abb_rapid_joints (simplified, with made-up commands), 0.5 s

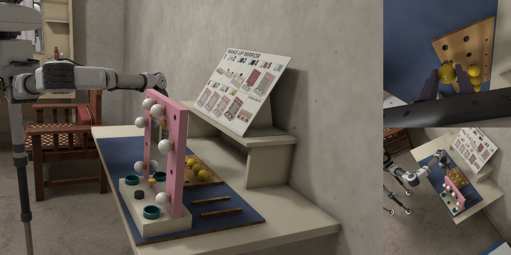R joints 49 106 -93 104 -95 86 -53, 791 -27 99, 25 -24 -94, 93 33 16, 32. Torso joints 549. Base. Camera 909 -1170 501, -2 96 -28, 100 4 7
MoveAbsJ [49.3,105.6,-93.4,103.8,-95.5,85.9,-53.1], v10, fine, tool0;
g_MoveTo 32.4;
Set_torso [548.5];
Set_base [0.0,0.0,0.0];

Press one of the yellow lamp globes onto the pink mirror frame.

MoveAbsJ [81.2,98.5,-80.1,122.5,-99.5,72.0,-44.2], v300, fine, tool0;
g_MoveTo 23.9;
Set_base [0.0,-0.1,0.0];
